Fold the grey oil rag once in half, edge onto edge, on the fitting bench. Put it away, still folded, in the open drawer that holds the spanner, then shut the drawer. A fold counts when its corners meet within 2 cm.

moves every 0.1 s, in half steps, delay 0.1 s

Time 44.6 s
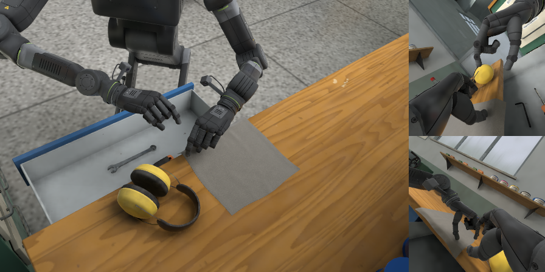C549 R490664405566570471564428472036t515512624i515582625m506544574r490540566l478539560e371641455 L508676394467580449544560567037t516489625i515418625m506456574r490460566l478461560e557681502

R504494501 L500478502491476505500t500510499
R502492500502502502500 L500474500492476503500t499502500
R502492500502502502500 L500474500492476503500t498493500
R502494500501500504500 L507474507491478505500t498490500
R508502501 L530482532494484503500
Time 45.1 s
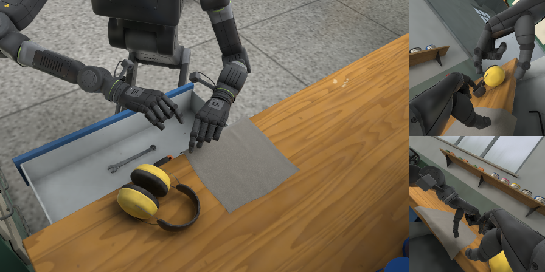C549 R491663405563572471565431470042t515508624i515586625m506544574r490540566l478539560e372639454 L509671393476575438528567569051t516501624i515414625m506456574r490460566l478461560e543688506

R512510502 L556490560496490501500
R516514504 L574498579
R516514502 L579500586e563454612
R516516502 L577500585e565438614
R516516500 L577502587
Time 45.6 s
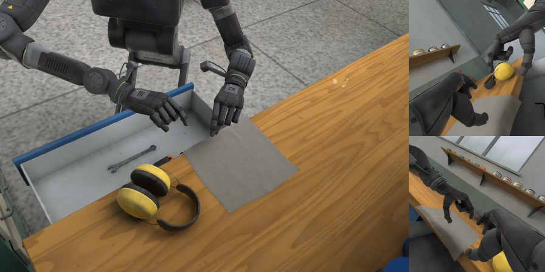C549 R494665405562573472567432470042t515508624i515586625m506544574r490540566l478539560e376640453 L521669405480572434521569569043t515493624i515414625m506456574r490460566l478461560e549684525

R514518500500502500500 L577502585
R514518500 L575504583e560386609
R512528500 L573516575e514424593
R512538500 L564530561e461484565
R506556497 L543548538e439526534
